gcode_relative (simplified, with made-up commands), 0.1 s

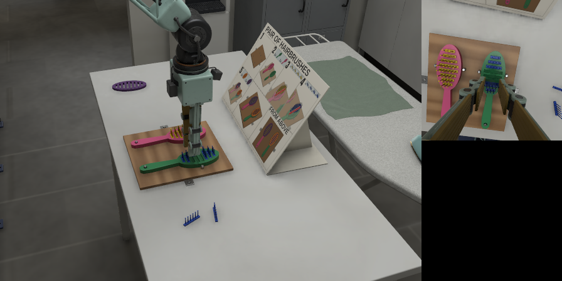R 881 1 954, -1 -1 -100, 1 -100 1, 33. Base. Camera 577 -1039 1779, 26 76 -60, 95 -32 1

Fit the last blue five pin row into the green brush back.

G91 G1 X0.0 Y0.0 Z0.0 A0.0 B0.0 C0.0 S0.0
